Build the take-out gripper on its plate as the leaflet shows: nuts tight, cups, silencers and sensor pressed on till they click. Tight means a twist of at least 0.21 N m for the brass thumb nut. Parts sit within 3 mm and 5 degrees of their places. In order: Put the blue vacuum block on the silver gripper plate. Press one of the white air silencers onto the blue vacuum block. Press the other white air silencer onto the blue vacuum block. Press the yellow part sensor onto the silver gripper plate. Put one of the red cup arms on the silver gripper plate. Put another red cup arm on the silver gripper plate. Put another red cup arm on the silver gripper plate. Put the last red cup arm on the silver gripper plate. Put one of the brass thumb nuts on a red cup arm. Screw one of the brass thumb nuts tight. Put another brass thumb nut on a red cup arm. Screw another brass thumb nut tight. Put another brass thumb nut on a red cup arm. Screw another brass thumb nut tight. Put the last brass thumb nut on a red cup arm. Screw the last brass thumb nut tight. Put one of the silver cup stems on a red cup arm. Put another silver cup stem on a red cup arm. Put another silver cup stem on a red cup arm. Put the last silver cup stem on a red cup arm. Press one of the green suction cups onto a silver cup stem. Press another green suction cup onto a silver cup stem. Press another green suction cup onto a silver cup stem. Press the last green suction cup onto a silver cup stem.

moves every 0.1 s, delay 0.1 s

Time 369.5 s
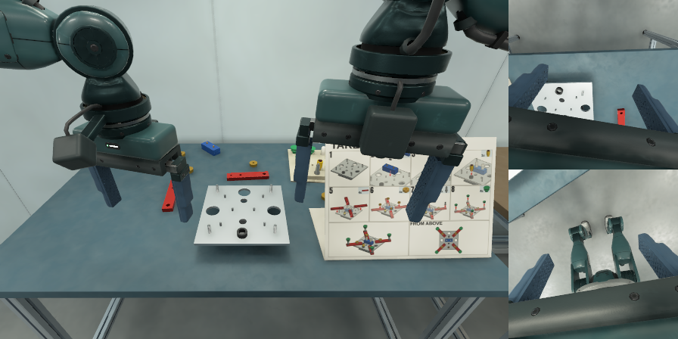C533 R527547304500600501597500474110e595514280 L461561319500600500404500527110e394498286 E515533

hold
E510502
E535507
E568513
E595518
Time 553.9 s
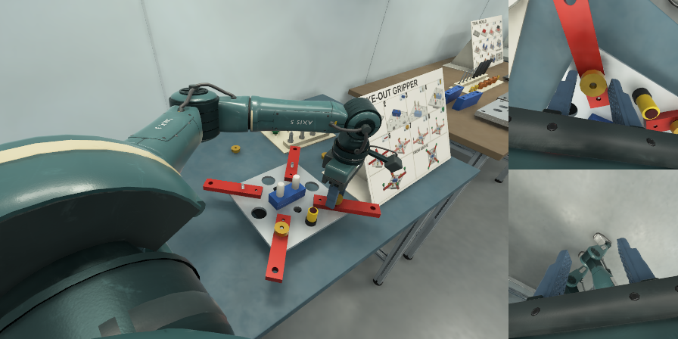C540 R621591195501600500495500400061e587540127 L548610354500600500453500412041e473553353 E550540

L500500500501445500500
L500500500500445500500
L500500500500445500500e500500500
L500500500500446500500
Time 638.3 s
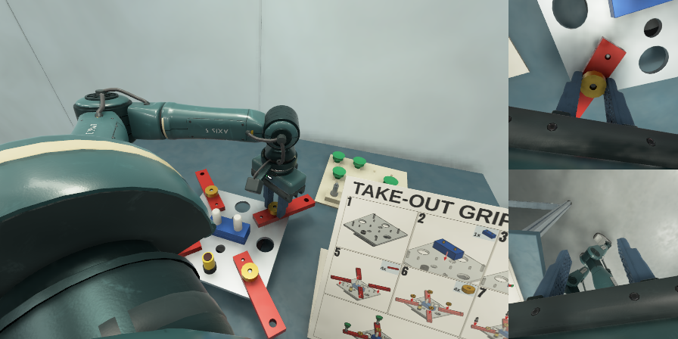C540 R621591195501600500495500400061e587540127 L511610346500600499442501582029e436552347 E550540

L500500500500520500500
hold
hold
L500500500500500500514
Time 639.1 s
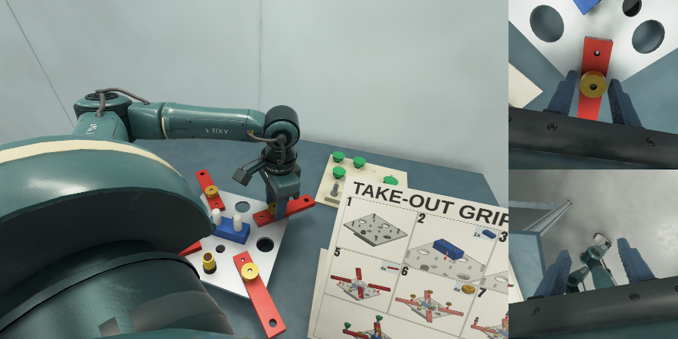C540 R621591195501600500495500400061e587540127 L511610346500600499467501594041e436552347 E550540

L500500500500477500500
L500500500500456500500
L500500500500448500500
L500499500500446500500
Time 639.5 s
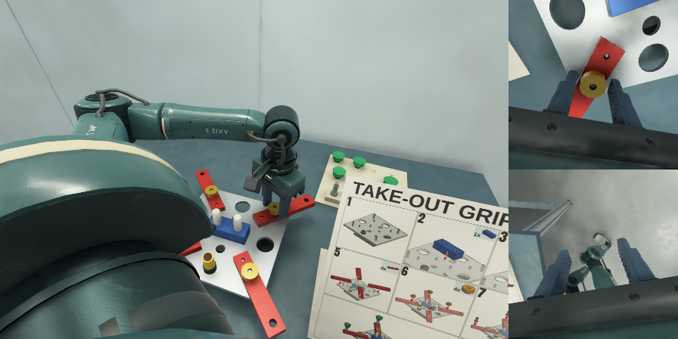C540 R621591195501600500495500400061e587540127 L511610346500600499423500563041e436552347 E550540

L500499500500445500500
L500500500500446500500
L500500500500445500500e500499500
L500500500500445500500
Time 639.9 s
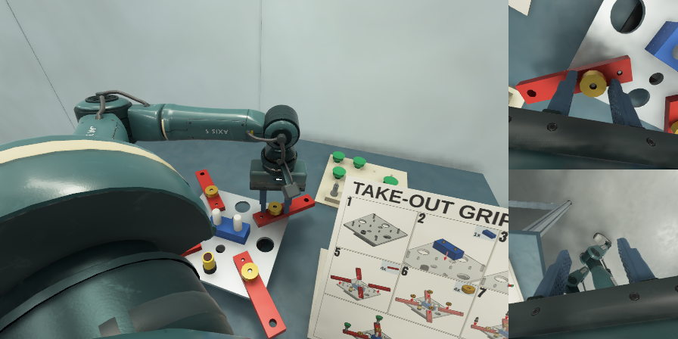C540 R621591195501600500495500400061e587540127 L511610346500600500401500485041e436553347 E550540

L500500500500445500500
L500500500500445500500
L500500500500446500500
L500500500500446500500
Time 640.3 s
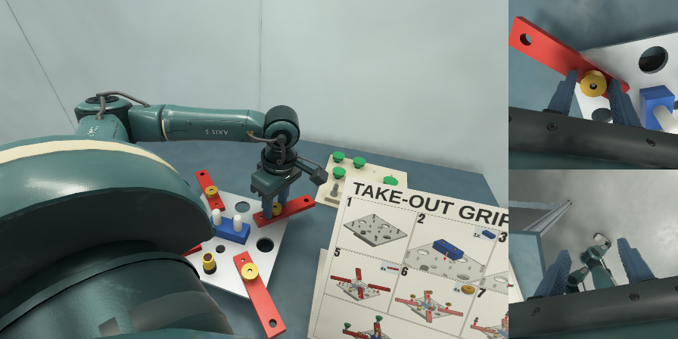C540 R621591195501600500495500400061e587540127 L512610346500600500445500416041e436553347 E550540

L500499500500446500500
L500499500500445500500
L500500500500445500500e502497501
L500501500500445500500
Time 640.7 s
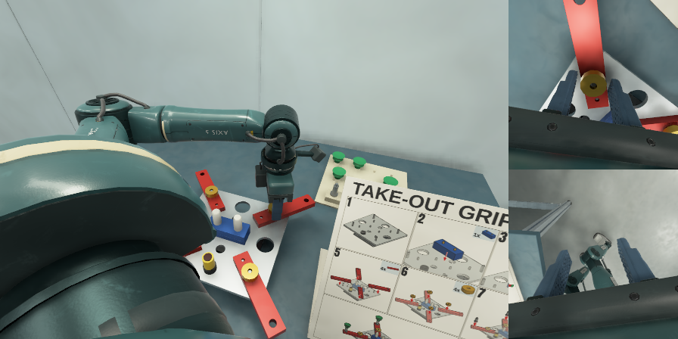C540 R621591195501600500495500400061e587540127 L512610346500600500525500403041e436553347 E550540

L500500501500445500500
L500500500500446500500
L500499500500446500500
L500499500500446501500
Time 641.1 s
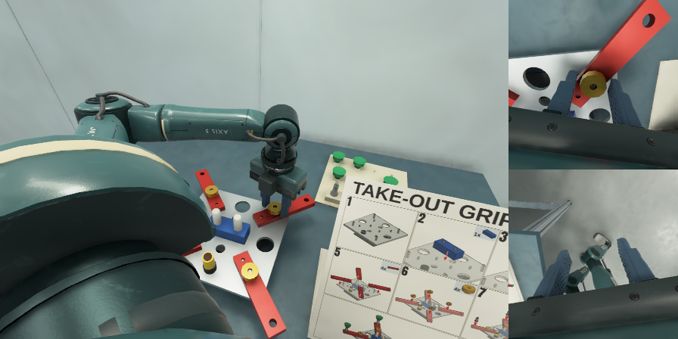C540 R621591195501600500495500400061e587540127 L512609347500600500589500455041e436553347 E550540

L500500500500446501500
L500500500500449500460
L500500500500468500500
hold
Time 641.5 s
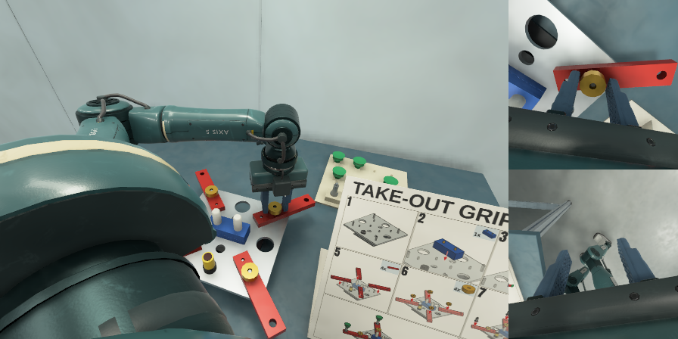C540 R621591195501600500495500400061e587540127 L512609347499600500598501521031e436554347 E550540

hold
L500500500500504500500
L500500500500522500500
L500500500500541500500
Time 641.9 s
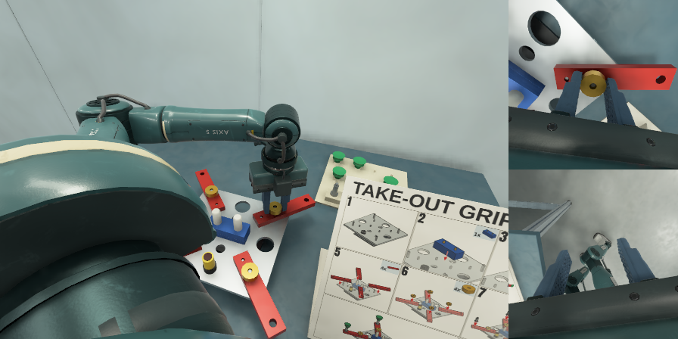C540 R621591195501600500495500400061e587540127 L512609347499600500600501508030e436554347 E550540

L500500500500550500500
L500500500500551500500
L500500500500551500500
L500500500500552500500
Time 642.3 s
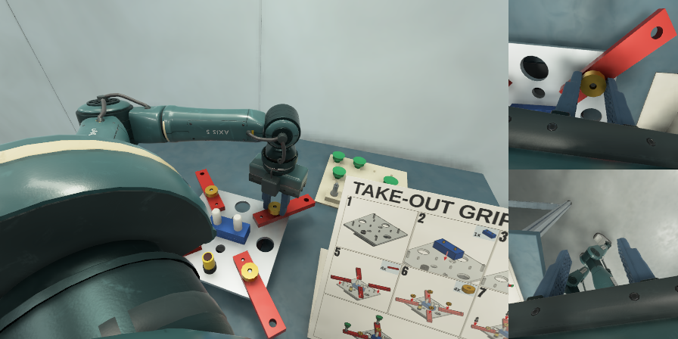C540 R621591195501600500495500400061e587540127 L512609347499600500577501436030e437554347 E550540

L500500500500552500500
L500500500500552500500
L500500500500552500500
L500500500500551500500
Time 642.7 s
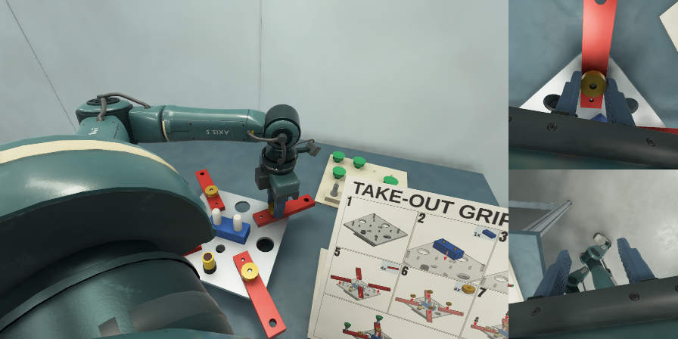C540 R621591195501600500495500400061e587540127 L512609346500600501508501400030e437554347 E550540

L500500500500551500500e500495501
L500500500500552500500
L500500500500552500500
L500501500500550500500
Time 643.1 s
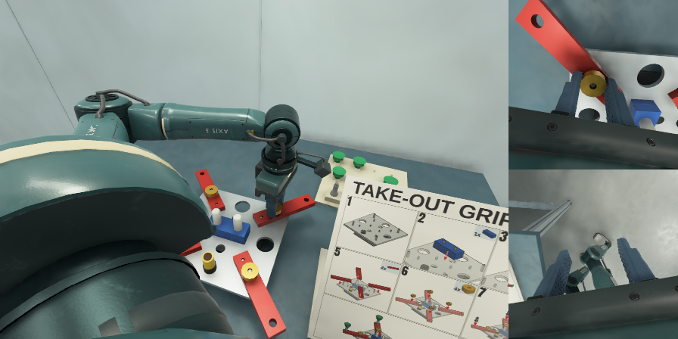C540 R621591195501600500495500400061e587540127 L512609346500600501435501424030e436552347 E550540

L500501501500538500500
L500501501500527500500
L500501501500523500500
L500500501500522500500
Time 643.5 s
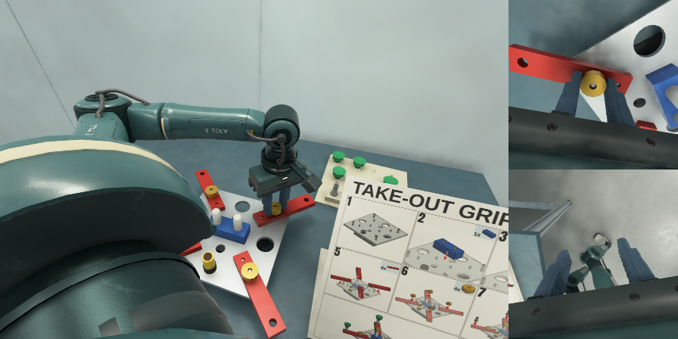C540 R621591195501600500495500400061e587540127 L511609346501600500407501464030e436552347 E550540

L500500501500521501500
L500500501500521500500
L500500501500522500500
L500500500500522500500
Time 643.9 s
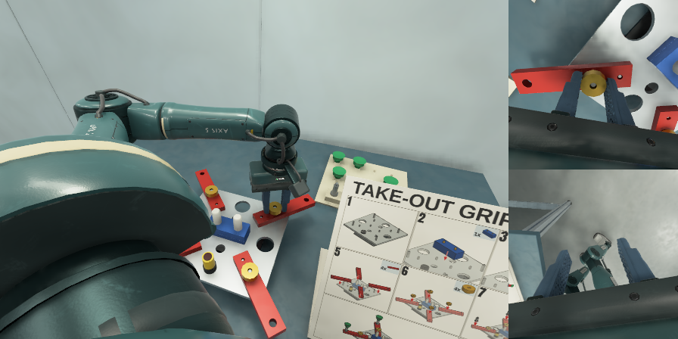C540 R621591195501600500495500400061e587540127 L511609346501600500400501497029e436552347 E550540

L500500500500521500500
L500500500500521500500
L500500500500521500500
L500500500500522500500
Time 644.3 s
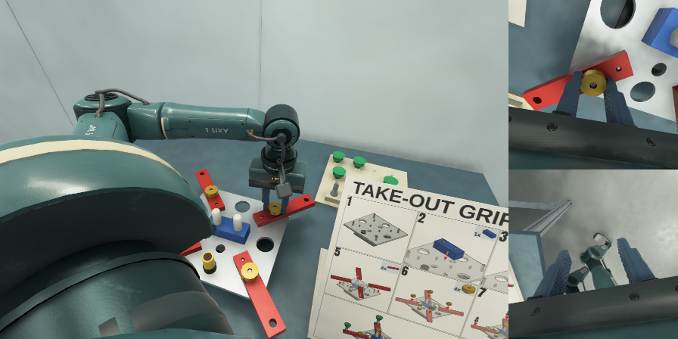C540 R621591195501600500495500400061e587540127 L511609346500600500404501529029e436552347 E550540

L500500500500522500500
L500500500500521500500
L500500500500516500500
L500500500500511500500
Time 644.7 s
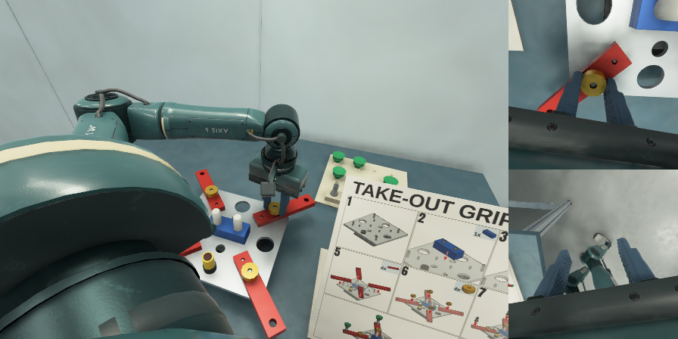C540 R621591195501600500495500400061e587540127 L511609346500600499416501554029e436552347 E550540

L500500500500496500500
L500500500500493500500
hold
hold
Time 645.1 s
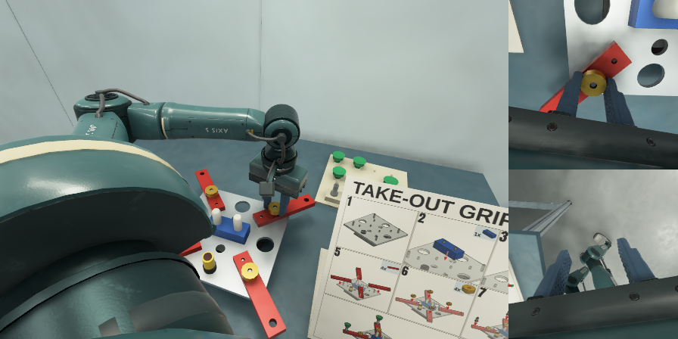C540 R621591195501600500495500400061e587540127 L511609346500600500415501553029e436552347 E550540

hold
L500500500500502500500
L500500500500504500500
L500500500500504500500
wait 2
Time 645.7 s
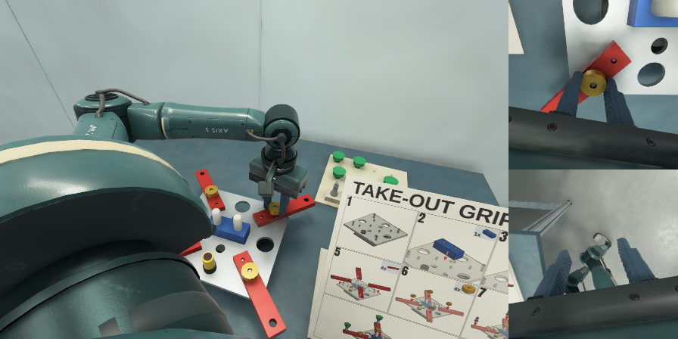C540 R621591195501600500495500400061e587540127 L511609346500600500416501554029e436552347 E550540

L500500500500502500515
L500499500
L500492500
L501485501500501500490
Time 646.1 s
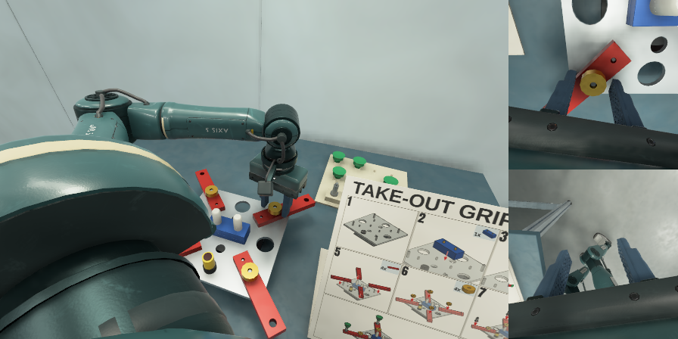C540 R621591195501600500495500400061e587540127 L511608346500600500417501556044e436552347 E550540

L505483503500500500500
L513484507500498500500
L525491514500496500500
L537498521500495500500
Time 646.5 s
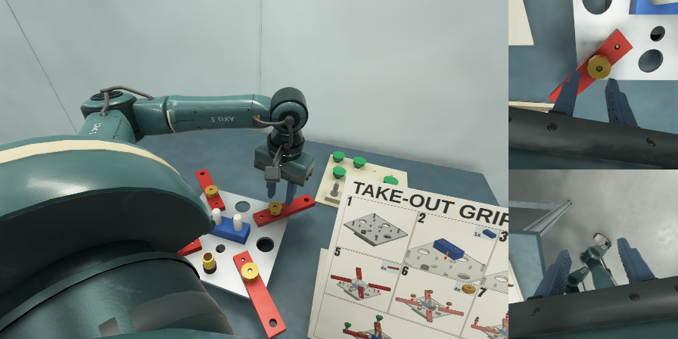C540 R621591195501600500495500400061e587540127 L517602350501600500415501553034e443553349 E550540

L544505526500494501500
L546509528500494500500
L548511528501493500500
L547511527501493500500
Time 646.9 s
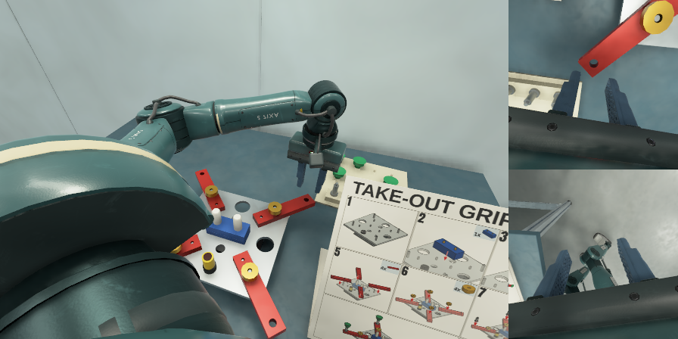C540 R621591195501600500495500400061e587540127 L535604360500600499411501546034e458558352 E550540

L542509524501494499500
L534507520501495499500
L525505515
L516504510501498500500
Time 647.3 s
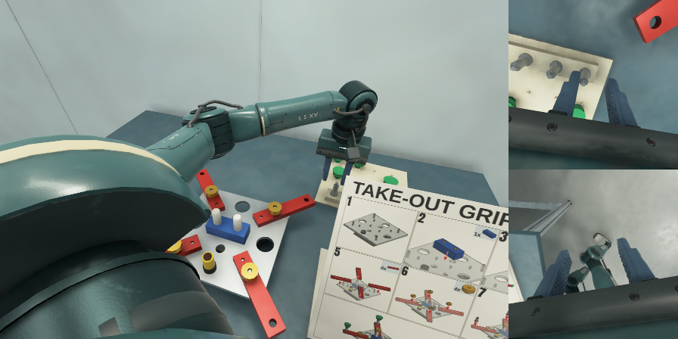C540 R621591195501600500495500400061e587540127 L553608370500600499408500539034e481560350 E550540

L508502505
hold
hold
L499506503
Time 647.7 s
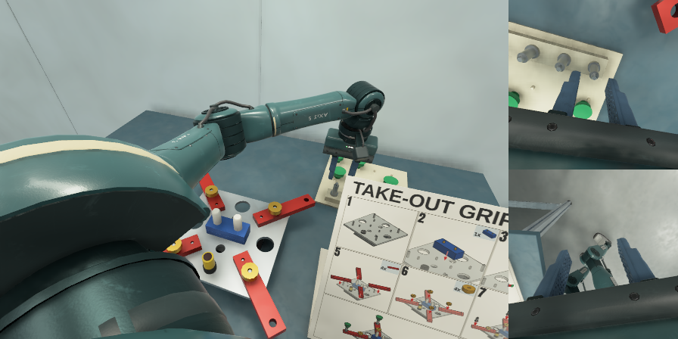C540 R621591195501600500495500400061e587540127 L555608371500600500407500537034e484560350 E550540

L499513505
L500520503
L500523501
L500519500
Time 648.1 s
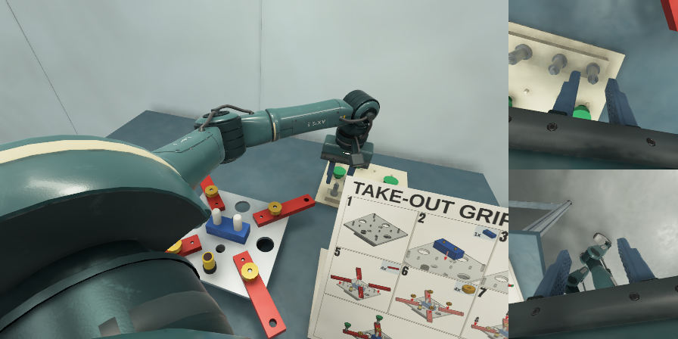C540 R621591195501600500495500400061e587540127 L555616373500600500407500537034e484562349 E550540

L500513500
L500506500
L500502500
hold
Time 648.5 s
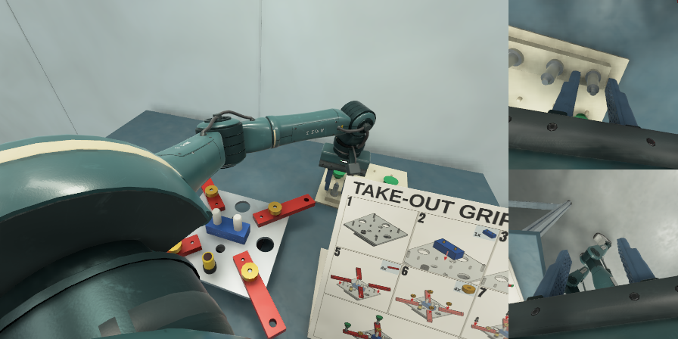C540 R621591195501600500495500400061e587540127 L555620373500600500407500537034e484564348 E550540

L500500500500500500466
hold
hold
hold
hold
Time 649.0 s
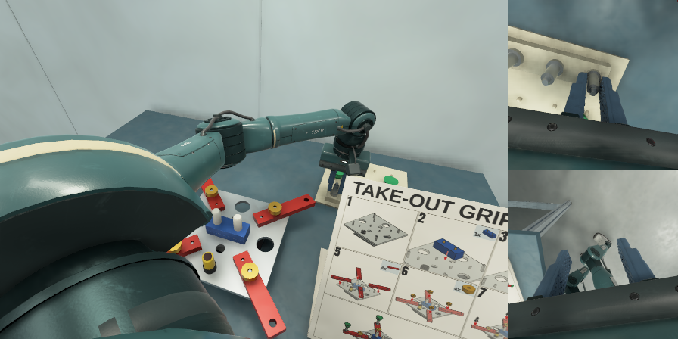C540 R621591195501600500495500400061e587540127 L555620373500600500407500537014e484564348 E550540

hold
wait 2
L500496500
L500492500500500499500
L500487500
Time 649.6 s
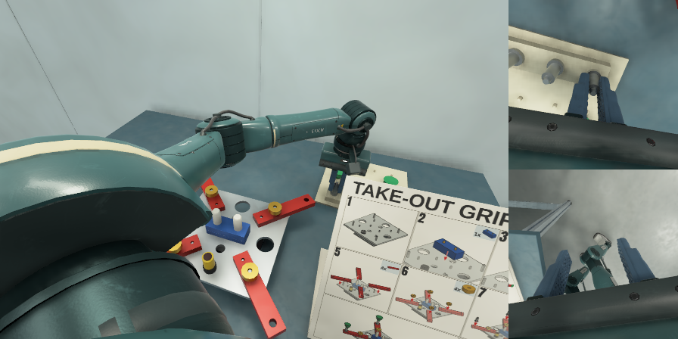C540 R621591195501600500495500400061e587540127 L555618373500600500407501537013e484563349 E550540

L498484499
L490483500
L479484502
L463486503
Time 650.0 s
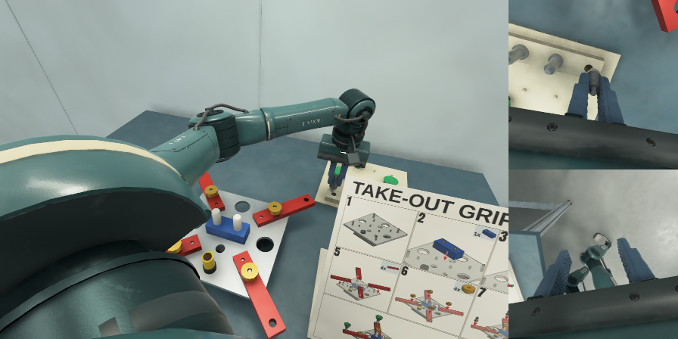C540 R621591195501600500495500400061e587540127 L550611373501600500407501537013e478560350 E550540

L449487504499499500500
L441488506
L437489507
L436490507
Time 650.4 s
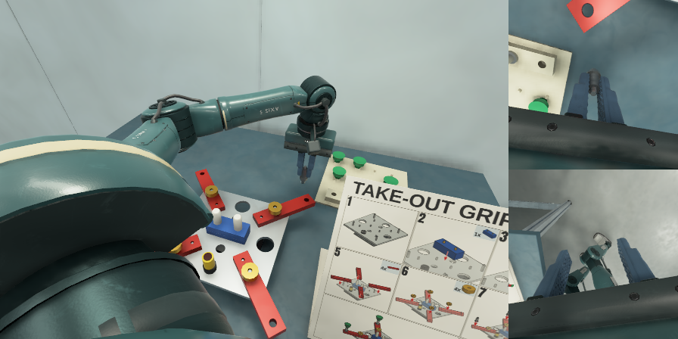C540 R621591195501600500495500400061e587540127 L525606375501600500407501537013e454556351 E550540

L435490507
L436490506500499501500
L436489506
L435490507
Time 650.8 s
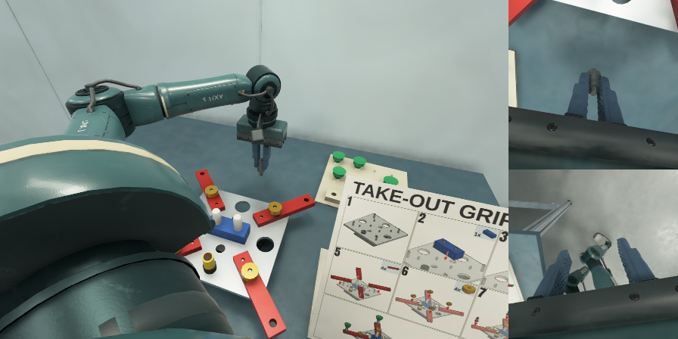C540 R621591195501600500495500400061e587540127 L497601378501600500407501536013e430546345 E550540

L435491508
L440492506
L448494504
L461496503500499500500
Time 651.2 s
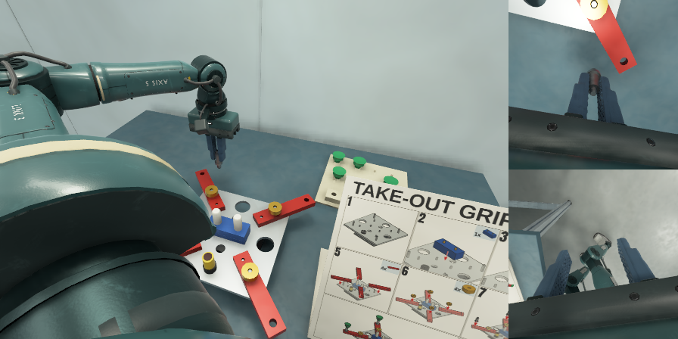C540 R621591195501600500495500400061e587540127 L470598381501600500407501536013e414532333 E550540

L475498502
L488503501
L497507501
L500508500
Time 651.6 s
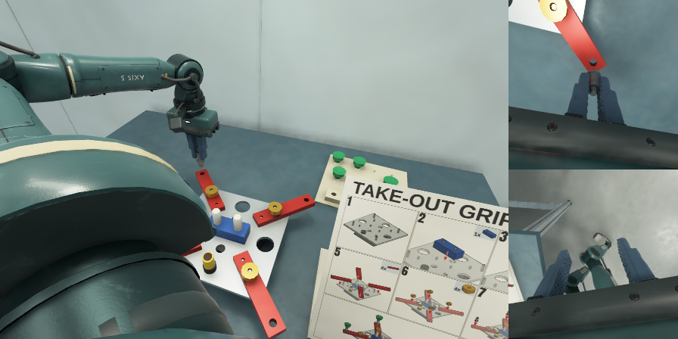C540 R621591195501600500495500400061e587540127 L463599381501600500406501535013e411529330 E550540

L501505500
L501502500
hold
hold
hold
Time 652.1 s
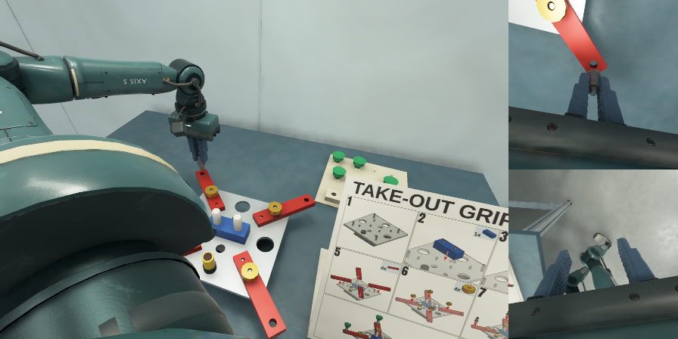C540 R621591195501600500495500400061e587540127 L464600381501600500406501535013e411529330 E550540

L499500499
L499502497
L499503496
L499504497
L499504498
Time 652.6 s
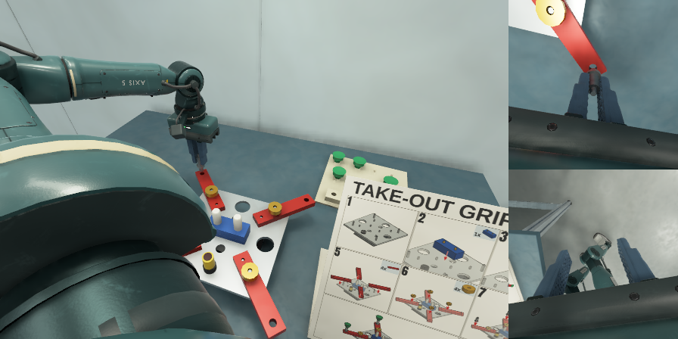C540 R621591195501600500495500400061e587540127 L463602380501600500406501535013e411529330 E550540

L500505499
L500505499
L500505500
L500505501
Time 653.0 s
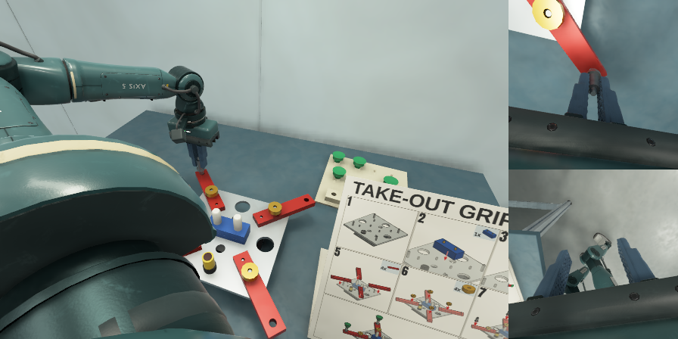C540 R621591195501600500495500400061e587540127 L463604380501600500406501535013e411529330 E550540

L500506500
L500506500
L500505500
L500505500
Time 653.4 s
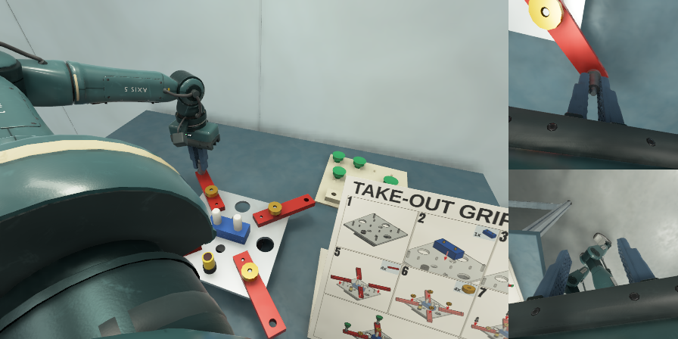C540 R621591195501600500495500400061e587540127 L463606380501600500406501535013e411529330 E550540

L500506500
L500504500
hold
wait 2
L500501500500500501518
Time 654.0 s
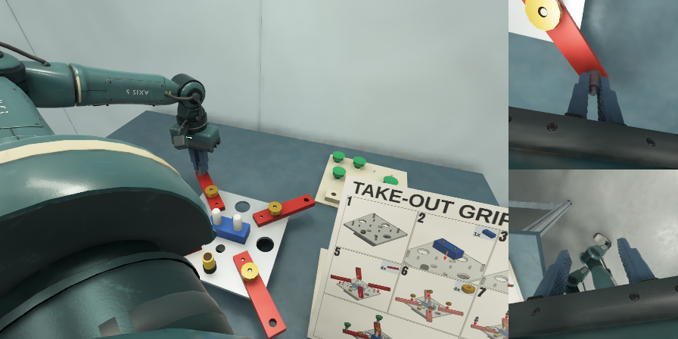C540 R621591195501600500495500400061e587540127 L463607380501600500406501535013e412530331 E550540

hold
hold
hold
L500499500
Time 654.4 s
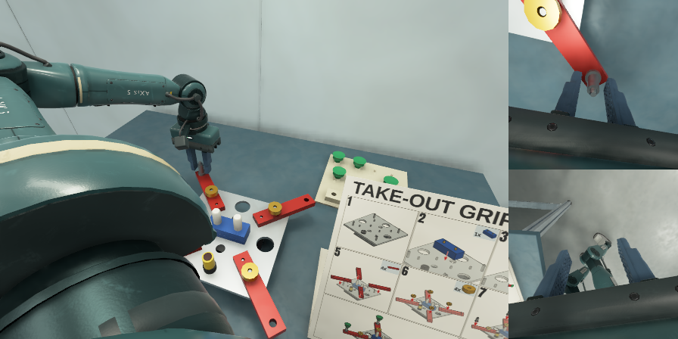C540 R621591195501600500495500400061e587540127 L463608380500600500406500535031e412530331 E550540

L500495500
L500488499
L500482499
L501479499500500500503
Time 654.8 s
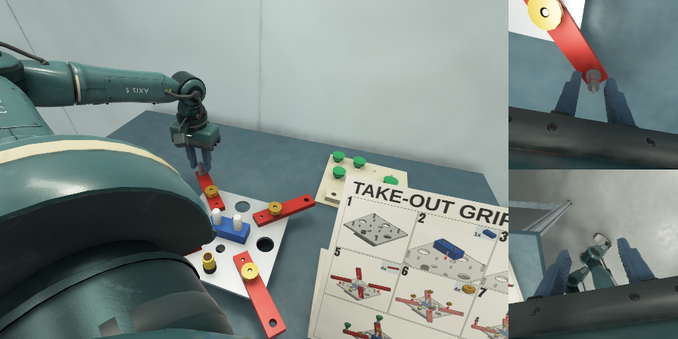C540 R621591195501600500495500400061e587540127 L463604380500600500406500535031e411529330 E550540

L509480498499497500500
L520483496497493501500
L536491494495488501500
L549498492493484501500
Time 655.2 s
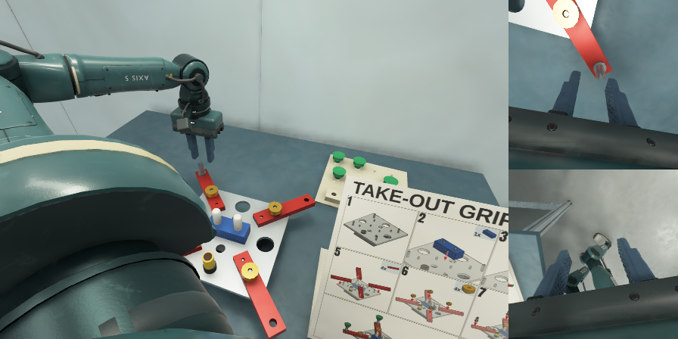C540 R621591195501600500495500400061e587540127 L470596378499600497404500528034e415533334 E550540

L558503490492481501500
L561506490492480501500
L562508490492480500500e546528524
L562509490492480500500e547523519
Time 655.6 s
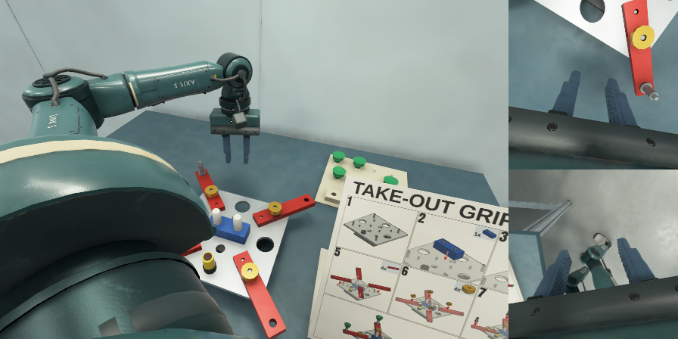C540 R621591195501600500495500400061e587540127 L496597374501599485400501499034e433548346 E550540

L561508490492480499500
L561509490492479498500
L562508491493479497500
L564507491493480496500
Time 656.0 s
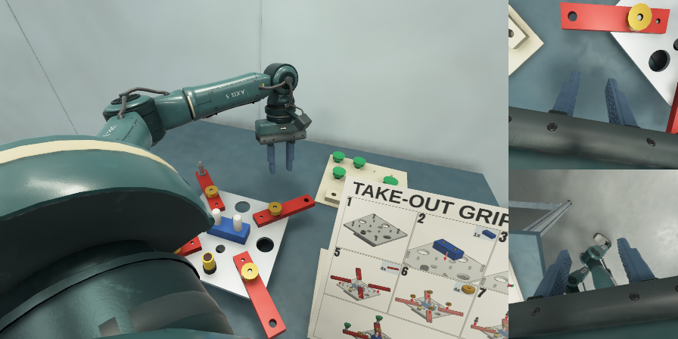C540 R621591195501600500496500400061e587540127 L523601369508596474405500468034e454557351 E550540

L565506491493480496500
L563506492494480496500
L563507491494479495500
L561507491495479494500
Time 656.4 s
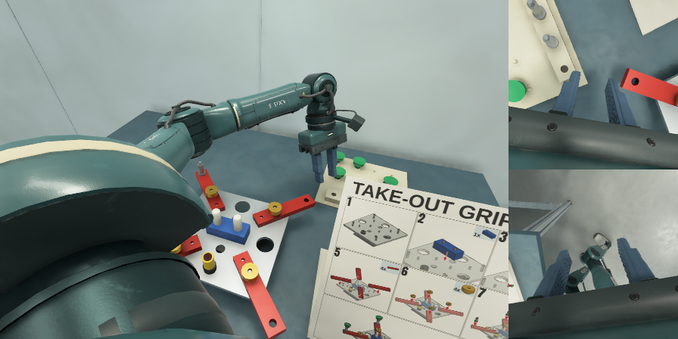C540 R621591195501600500495500400061e587540127 L552604365522592468419499441034e474562350 E550540

L556507492496482494500
L547507493497485494500
L534506495498488495500
L522504498499492497500
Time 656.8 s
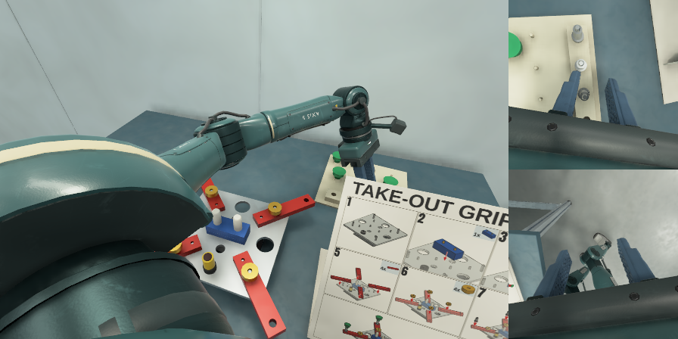C540 R621591195501600500495500400061e587540127 L575607361537588470437500422034e487565347 E550540

L511502501499496498500
hold
hold
hold
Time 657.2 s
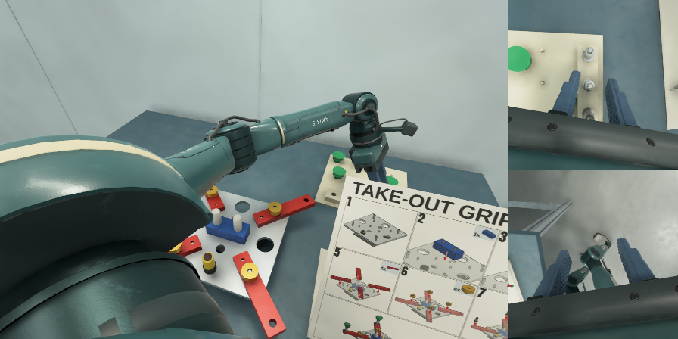C540 R621591195501600500495500400061e587540127 L579608361541586471442500419034e489565346 E550540

L500500500
L500501500
L500507499
L501514499
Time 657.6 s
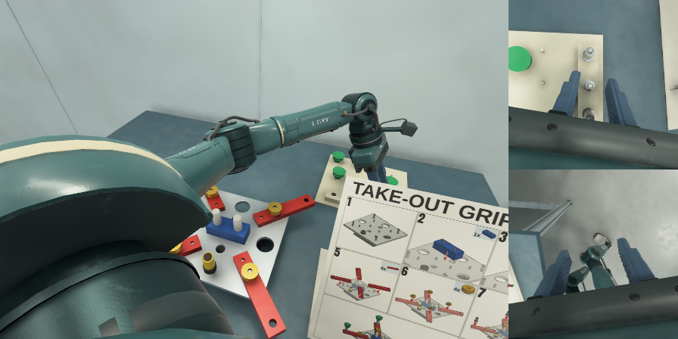C540 R621591195501600500495500400061e587540127 L579609361541586471442500419034e489566346 E550540

L501521500
L501524500
L500520500
L500513500
